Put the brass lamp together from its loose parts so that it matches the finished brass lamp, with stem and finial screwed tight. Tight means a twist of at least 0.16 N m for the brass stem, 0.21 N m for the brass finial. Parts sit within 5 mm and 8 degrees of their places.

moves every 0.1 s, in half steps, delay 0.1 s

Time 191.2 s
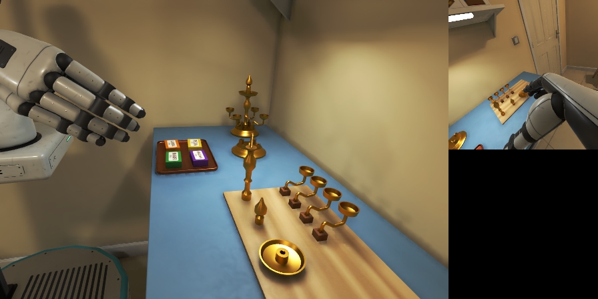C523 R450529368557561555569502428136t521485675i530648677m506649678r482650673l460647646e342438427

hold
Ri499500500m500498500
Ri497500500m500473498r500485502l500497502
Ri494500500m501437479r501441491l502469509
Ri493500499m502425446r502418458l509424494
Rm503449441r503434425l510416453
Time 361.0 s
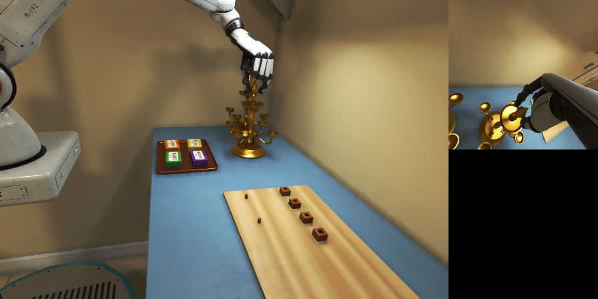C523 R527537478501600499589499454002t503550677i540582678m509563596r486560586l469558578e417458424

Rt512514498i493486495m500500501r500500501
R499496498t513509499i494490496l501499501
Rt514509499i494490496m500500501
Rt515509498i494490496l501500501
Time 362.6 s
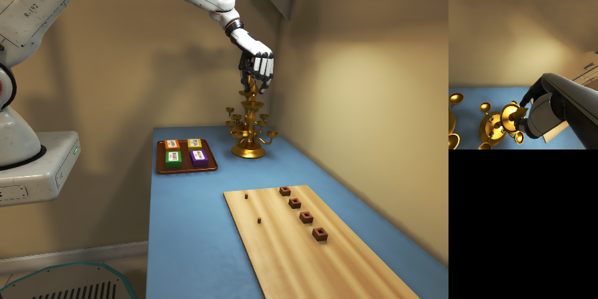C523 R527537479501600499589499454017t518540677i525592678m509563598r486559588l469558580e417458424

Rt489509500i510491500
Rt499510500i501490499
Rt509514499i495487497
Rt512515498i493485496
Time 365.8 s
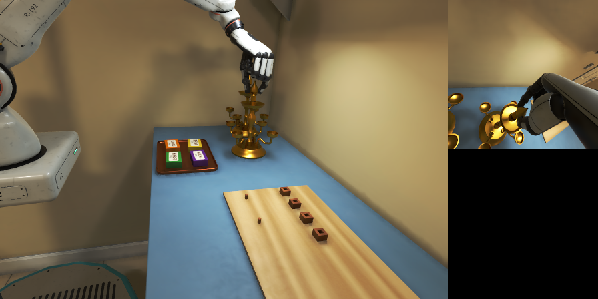C523 R527537478501600499589499454009t515544677i528586678m509563598r486559588l469558580e417458424

Rt505500500i497501500
Rt502498499i498504500
Rt501496499i499505500
Rt498498500i502503500
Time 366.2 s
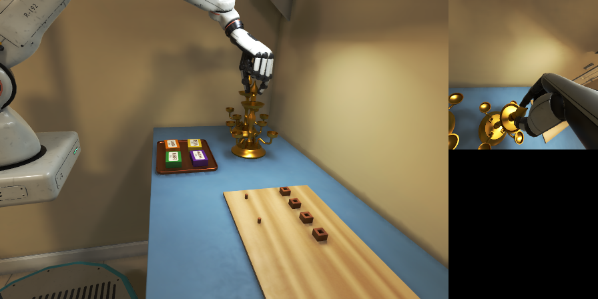C523 R527537479501600499589499454014t521541677i522590678m509563598r486559588l469558580e417458424

Rt491500500i509500500
Rt485505500i515496500
Rt484509500i515492500
Rt491509500i509492500
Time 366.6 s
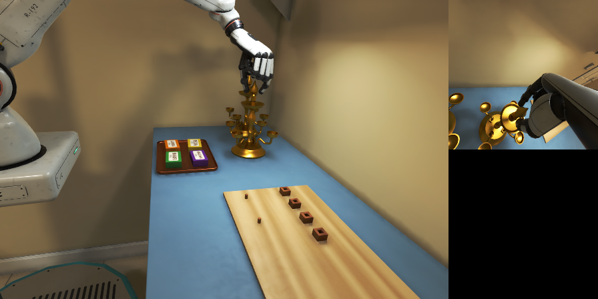C523 R527537479501600499589499454012t508543677i535589678m509563598r486559588l469558580e417458424

Rt501511499i500490498
Rt510514498i494486496
Rt512515498i492485495
Rt513509499i494490497
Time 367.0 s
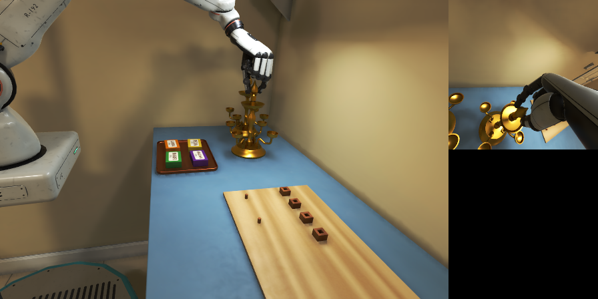C523 R527537479501600499589499454000t504551676i539579677m509563598r486559588l469558580e417458424

Rt514509499i494490496
Rt514510498i494490496
Rt515511497i494490495
Rt515512496i493489495
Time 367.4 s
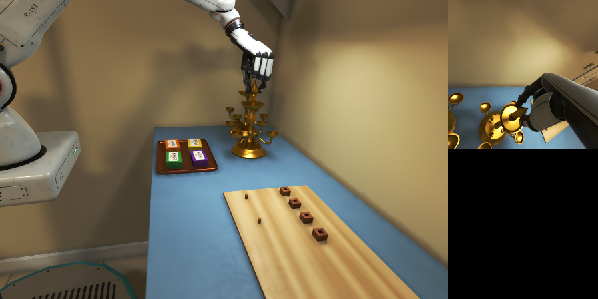C523 R527536479501600499589499454003t507549677i535582678m509563598r486559588l469558580e417458424

Rt515514496i493488495
Rt514515495i494487495
Rt513517495i496486495
Ri498485495
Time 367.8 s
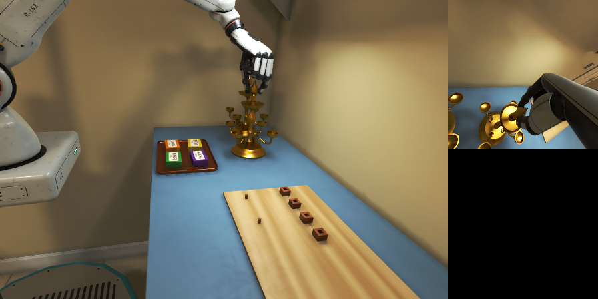C523 R527537478501600499589499454009t516544677i526586678m509563598r486559588l469558580e417458424

Rt503499500i497502500
Rt501496499i499505500
Rt500496499i501505500
Rt494499500i506502500
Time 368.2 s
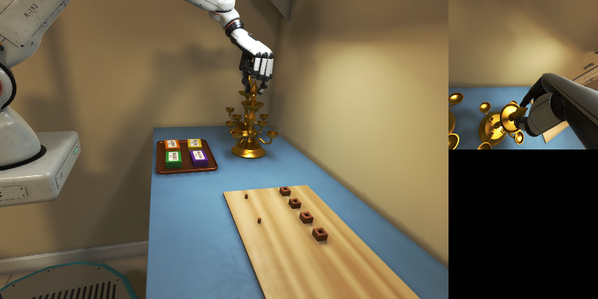C523 R527537478501600499589499454014t521542677i522589678m509563598r486559588l469558580e417458424

Rt487503500i513498500
Rt483508500i515493500
Rt487509500i511492500
Rt497510500i503491499
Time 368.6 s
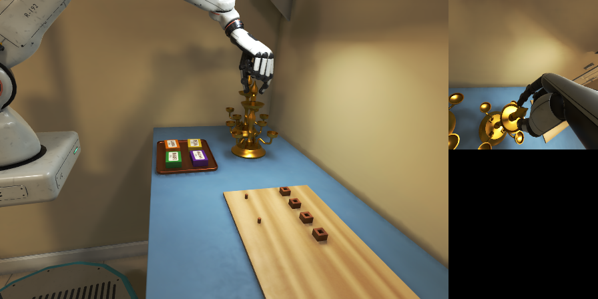C523 R527537479501600499589499454011t508543677i536588678m509563598r486559588l469558580e417458424

Rt507513499i496488497
Rt512515498i493485496
Rt513510499i494489497
Rt514509499
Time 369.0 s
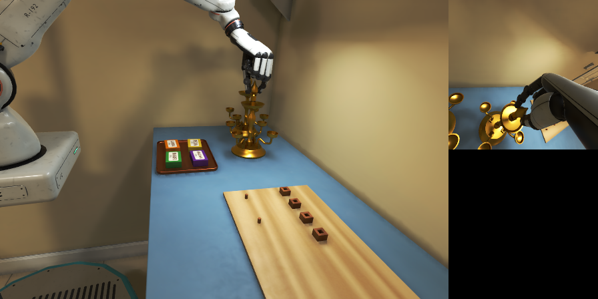C523 R527537479501600499589499454000t505552677i538580678m509563598r486559588l469558580e417458424

Rt514510498i494490496
Rt514511497i493490495
Rt515512496i493489494
Rt515513496i493488495
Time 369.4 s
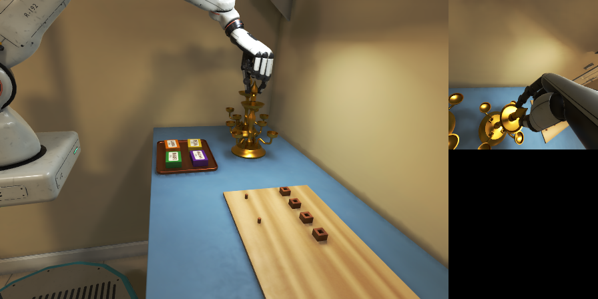C523 R527537478501600499589499454005t509547677i533583678m509563598r486559588l469558580e417458424

Rt514515495i494487495
Rt513516495i495486495
Rt512518495
Rt504500499i498502500
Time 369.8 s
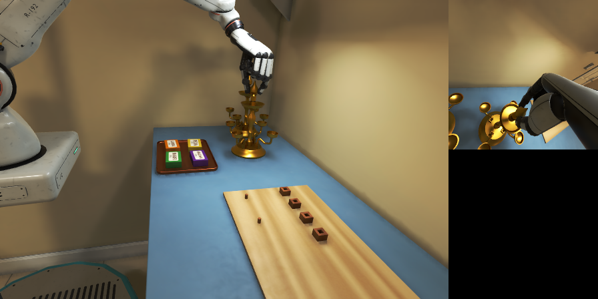C523 R527537478501600499589499454010t518544677i524586678m509563598r486559588l469558580e417458424

Rt501497499i499504500
Rt501496499i500505500
Rt497498500i504503500
Rt489501500i510500500
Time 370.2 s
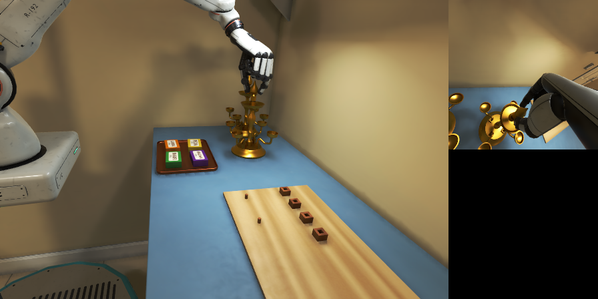C523 R527537479501600499589499454016t521540676i523591678m509563598r486559588l469558580e417458424

Rt483506500i515495500
Rt484509500i514492500
Rt493510500i507491499
Rt504512500i498489498
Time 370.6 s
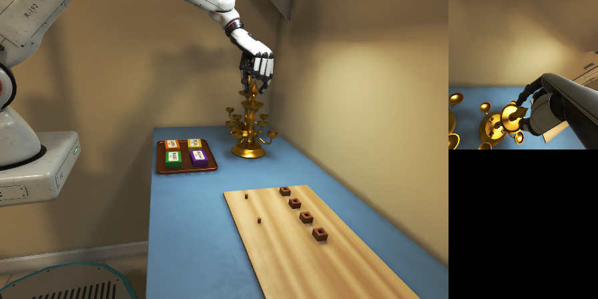C523 R527537479501600499589499454006t502546677i540585678m509563598r486559588l469558580e417458424

Rt511514498i493486496
Rt512514498i493486496
Rt514509499i495490497
Rt514509499i494490496
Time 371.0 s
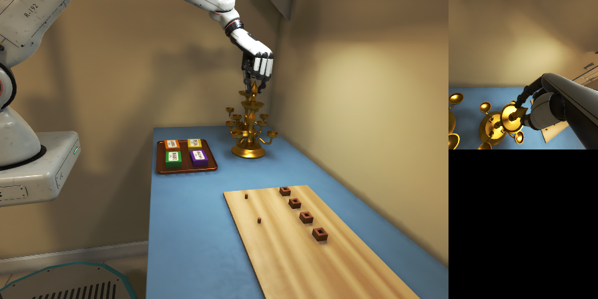C523 R527537479501600499589499454000t504552677i538579678m509563598r486559588l469558580e417458424

Rt515510497i494490495
Rt515511497i493490495
Rt515513496i493489495
Rt515514495i493488495
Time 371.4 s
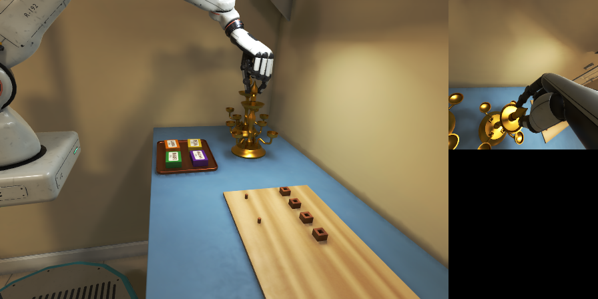C523 R527537478501600499589499454005t510547677i533583678m509563598r486559588l469558580e417458424

Rt514516495i495487495
Rt512517495i496486495
Rt510518495
Rt503499499i498503500
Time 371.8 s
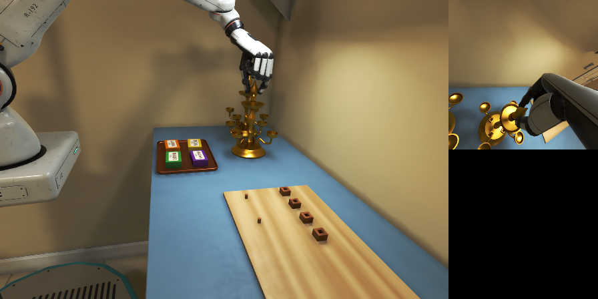C523 R527537478501600499589499454010t520544677i523587678m509563598r486559588l469558580e417458424

Rt501496499i499506500
Rt499496499i502505500
Rt493499500i508502500
Rt486504500i514496500
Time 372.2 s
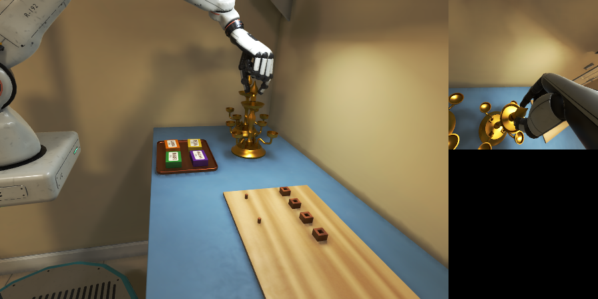C523 R527537479501600499589499454016t521540676i523591678m509563598r486559588l469558580e417458424

Rt483508500i515492500
Rt489509500i510491500
Rt499511500i501490499
Rt508514499i494487497
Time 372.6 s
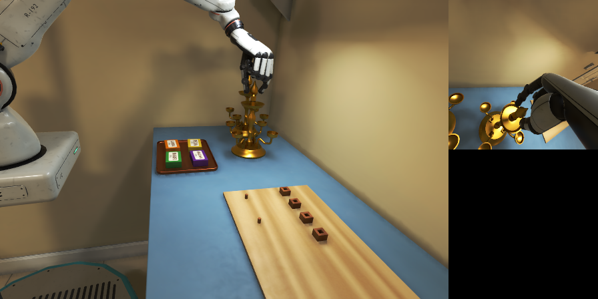C523 R527537479501600499589499454006t503547677i540584678m509563598r486559588l469558580e417458424

Rt512515498i493486495
Rt513510499i494490496
Rt514509499
Rt514509498i494490496
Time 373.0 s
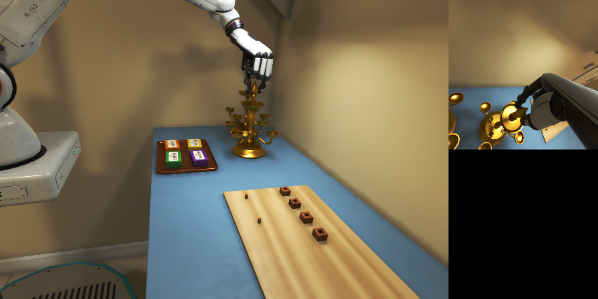C523 R527537479501600499589499454000t505551677i537580678m509563598r486559588l469558580e417458424

Rt515511497i494489495
Rt515512496i493489495
Rt515514496i493488495
Rt514515495i493487495
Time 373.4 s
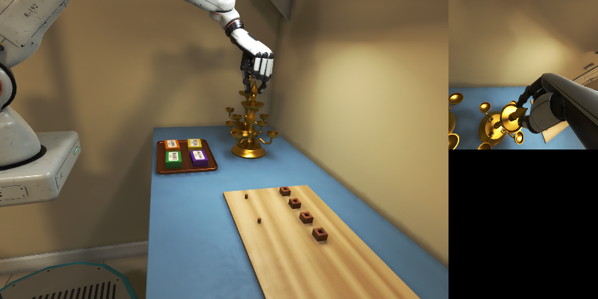C523 R527537478501600499589499454007t512546677i531585678m509563598r486559588l469558580e417458424

Rt513516495i495486495
hold
Rt503500499i497502500
Rt502497499i499505500
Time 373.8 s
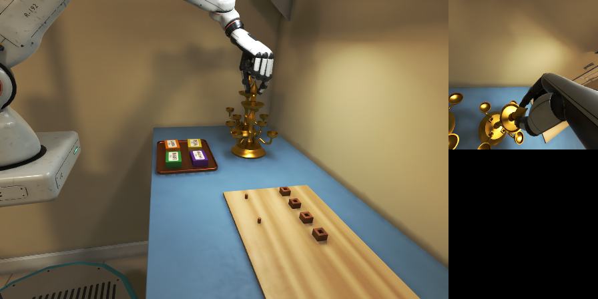C523 R527537478501600499589499454011t521543677i523587678m509563598r486559588l469558580e417458424

Rt501497500i500505500
Rt495498500i505503500
Rt487502500i511499500
Rt483507500i515494500
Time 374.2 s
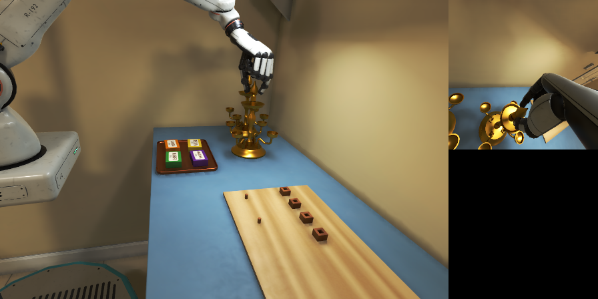C523 R527537479501600499589499454016t520540677i524591678m509563598r486559588l469558580e417458424

Rt486509500i513492500
Rt495510499i505491499
Rt505512499i497488497
Rt511514498i493485496
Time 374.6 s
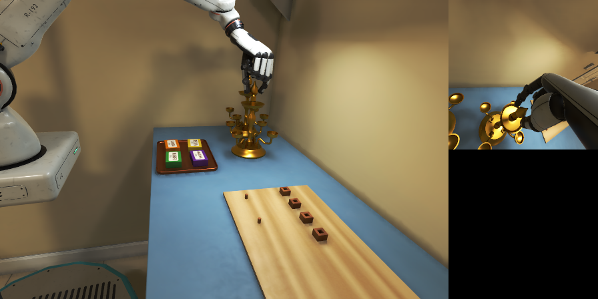C523 R527537479501600499589499454003t502549677i540583678m509563598r486559588l469558580e417458424

Rt514510499i494489497
hold
Rt514509499i494490496
Rt514511497i494490495
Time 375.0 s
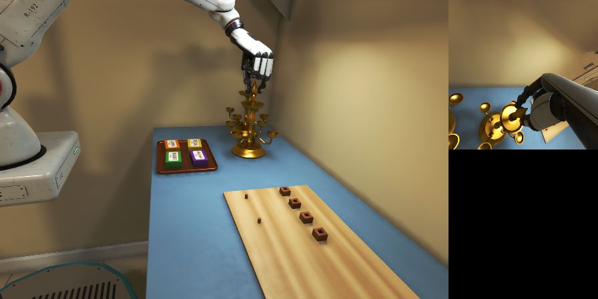C523 R527536478501600499589499454000t506550677i537580678m509563598r486559588l469558580e417458424

Rt515512497i493490495
Rt515513496i493489495
Rt515514496i493487495
Rt514516495i495486495
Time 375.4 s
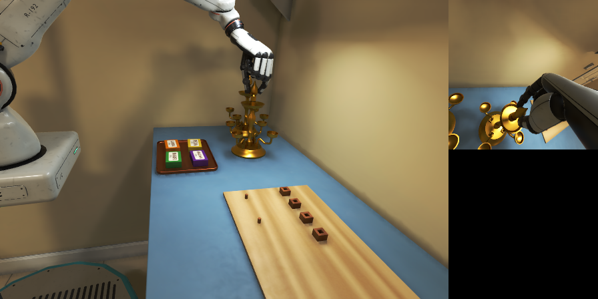C523 R527537478501600499589499454007t511546677i530585678m509563598r486559588l469558580e417458424

Rt512517495i497485495
Rt504500499i497501500
Rt503498499i499504500
Rt502496499i500505499
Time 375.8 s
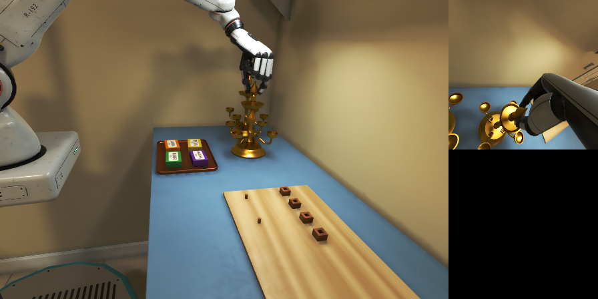C523 R527537478501600499589499454011t520543677i522587678m509563598r486559588l469558580e417458424

Rt498498500i502504500
Rt490500500i508501500
Rt484505500i514496500
Rt484509500i515492500
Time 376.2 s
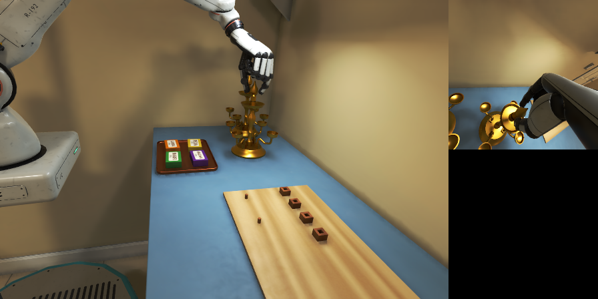C523 R527537479501600499589499454016t517540677i526592678m509563598r486559588l469558580e417458424

Rt491509500i509491500
Rt501511499i500489498
Rt510514498i494486496
Rt512515498i493486496
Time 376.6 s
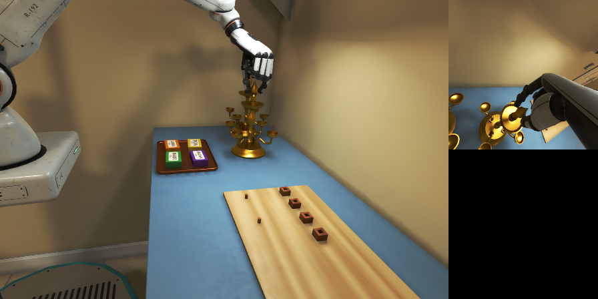C523 R527537479501600499589499454000t503550677i540581678m509563598r486559588l469558580e417458424

Rt513509499i494490497
Rt514509499
Rt514510498i494490496
Rt515511497i494490495
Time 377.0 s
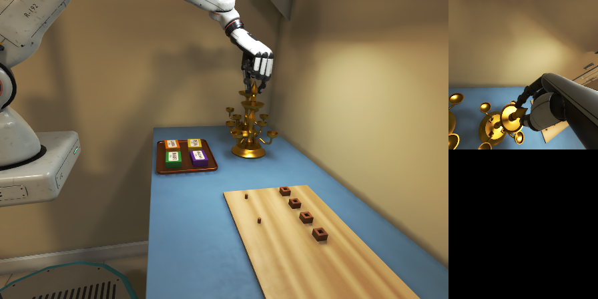C523 R527536479501600499589499454001t507550677i536581678m509563598r486559588l469558580e417458424

Rt515512496i493489495
Rt515514495i493488494
Rt514515495i494487495
Rt513517495i496486495
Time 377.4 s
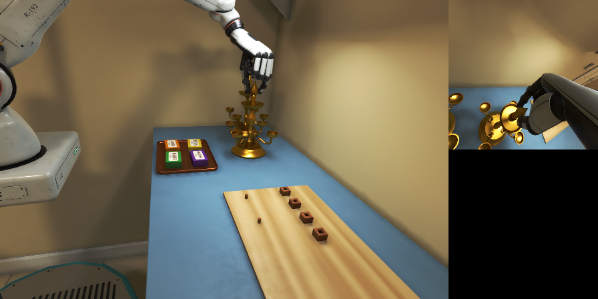C523 R527537478501600499589499454008t514545677i529585678m509563598r486559588l469558580e417458424

Ri498485495
Rt503499500i497502500
Rt502496499i499505500
Rt500496499i501505500
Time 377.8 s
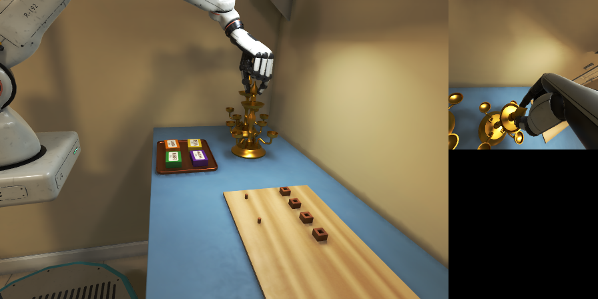C523 R527537478501600499589499454011t521543677i522587678m509563598r486559588l469558580e417458424

Rt494499500i506502500
Rt486503500i512498500
Rt483508500i515493500
Rt488509500i512492500
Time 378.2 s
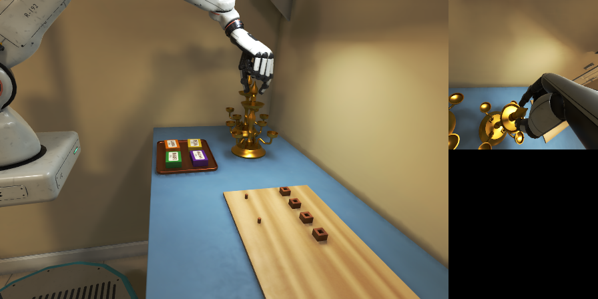C523 R527537479501600499589499454014t510542677i532590678m509563598r486559588l469558580e417458424

Rt498510500i504491499
Rt507513499i496488497
Rt511515498i492485496
Rt513510499i494489497
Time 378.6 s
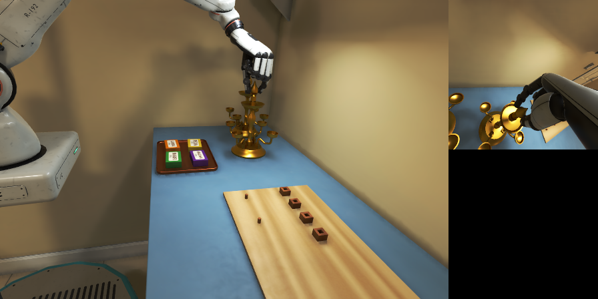C523 R527537479501600499589499454000t504551677i539580677m509563598r486559588l469558580e417458424

Rt514509499
Rt514510498i494490496
Rt514511497i493490495
Rt515512496i493489494
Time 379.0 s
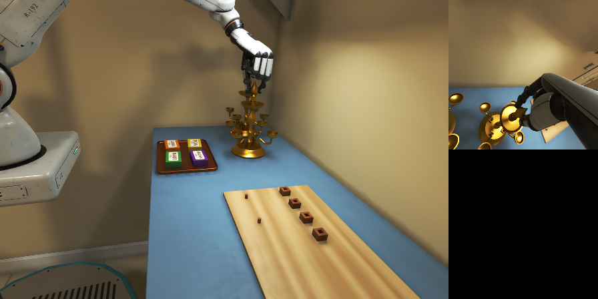C523 R527536478501600499589499454003t508548677i535582679m509563598r486559588l469558580e417458424

Rt514514496i493488495
Rt514515495i494487495
Rt513516495i495486495
hold
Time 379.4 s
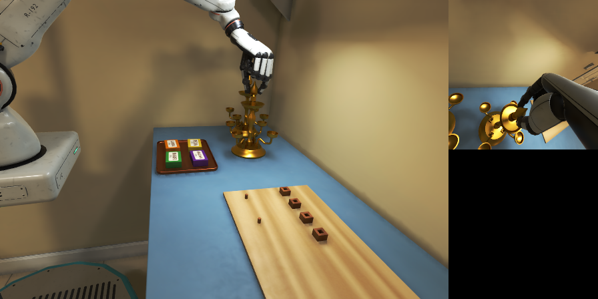C523 R527537478501600499589499454009t516544677i527586678m509563598r486559588l469558580e417458424

Rt504500500i497502500
Rt502498499i498505500
Rt501497499i499505500
Rt497498500i504503500
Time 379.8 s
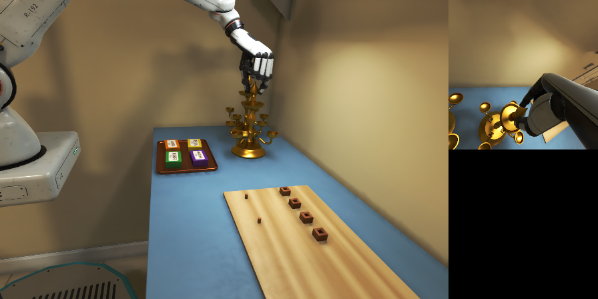C523 R527537478501600499589499454013t521542677i522589678m509563598r486559588l469558580e417458424

Rt489501500i510500500
Rt484506500i515495500
Rt485509500i514492500
Rt493509499i507491499
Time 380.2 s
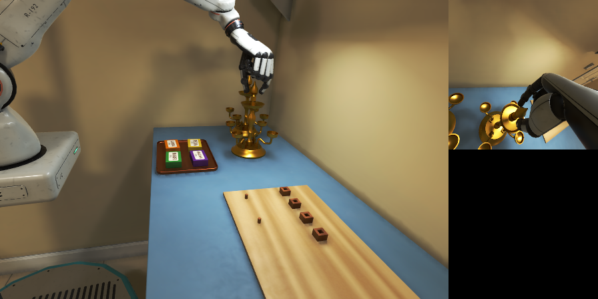C523 R527537479501600499589499454011t507544677i536588678m509563598r486559588l469558580e417458424

Rt503511499i498489498
Rt510514498i493486496
Rt512514498i493486496
Rt514509499i495490496
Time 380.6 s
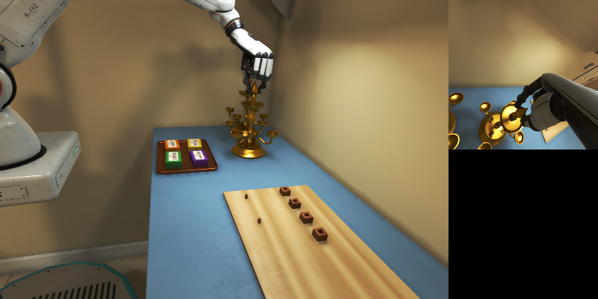C523 R527537479501600499589499454000t504552676i537580678m509563598r486559588l469558580e417458424

Ri495490496
Rt515510498i494490496
Rt515511497i493489495
Rt515512496i493489495
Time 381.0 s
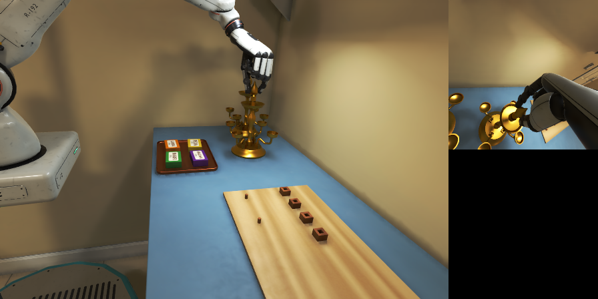C523 R527536478501600499589499454003t508549677i535582678m509563598r486559588l469558580e417458424

Rt515514496i493488495
Rt514516495i494487495
Rt513517495
Ri499485495
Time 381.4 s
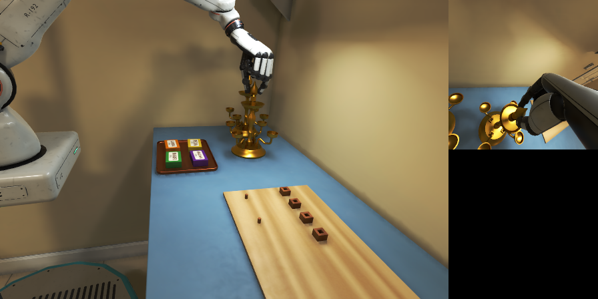C523 R527537478501600499589499454010t518544677i524587678m509563598r486559588l469558580e417458424

Rt502498500i498503500
Rt501496499i499505500
Rt499496499i502505500
Rt493499500i508502500
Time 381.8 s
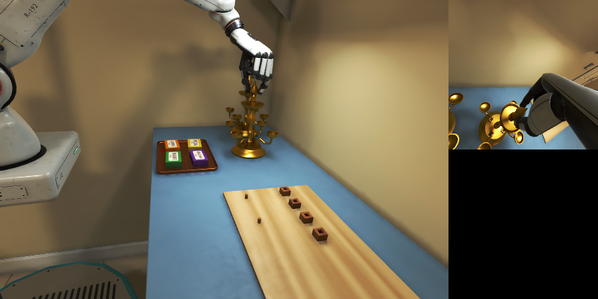C523 R527537478501600499589499454014t521542677i522589678m509563598r486559588l469558580e417458424

Rt485504500i513497500
Rt483508500i515492500
Rt489509500i510491500
Rt499510500i502490499
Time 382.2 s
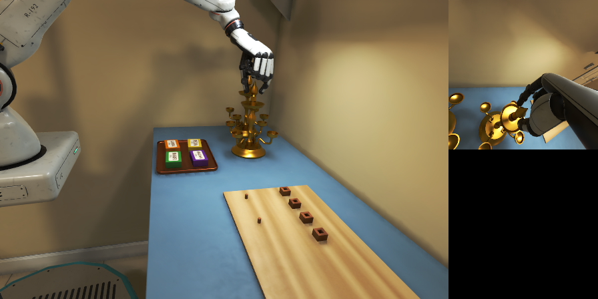C523 R527537479501600499589499454011t506544677i537588678m509563598r486559588l469558580e417458424

Rt509514499i495487497
Rt512515498i492485495
Rt513509499i494490496
Rt514509499
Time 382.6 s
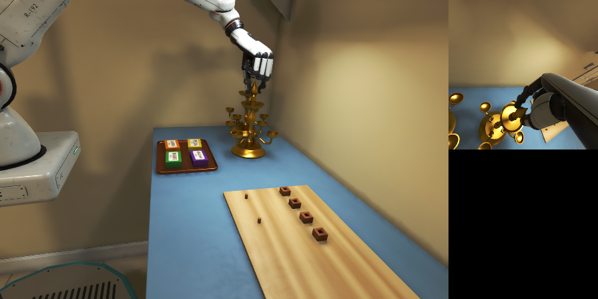C523 R527537479501600499589499454000t505552677i537580678m509563598r486559588l469558580e417458424

Rt514509498i494490496
Rt514511497i493490495
Rt515512496i493489495
Rt515514496i494488495
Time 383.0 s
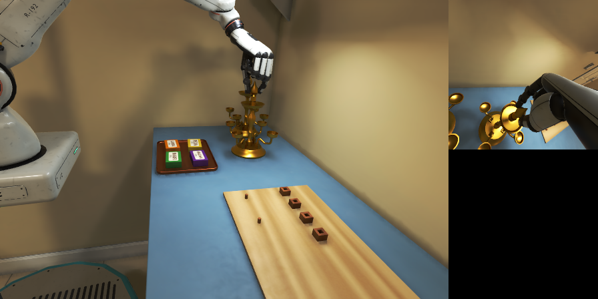C523 R527537478501600499589499454005t510547677i533584678m509563598r486559588l469558580e417458424

Rt514515495i494487495
Rt513517495i495486495
Ri497485495
Rt505515495i500487495
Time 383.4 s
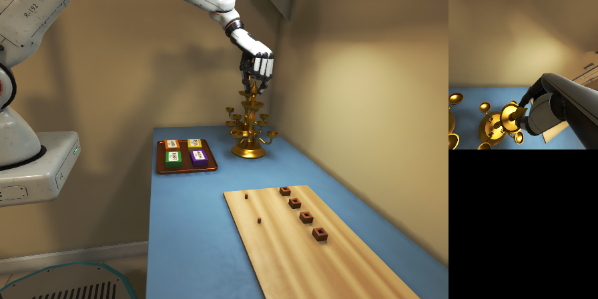C523 R527537478501600499589499454010t518544677i524586678m509563598r486559588l469558580e417458424

Rt502506497i500496498
Rt501497499i500504500
Rt501496500i499505500
hold
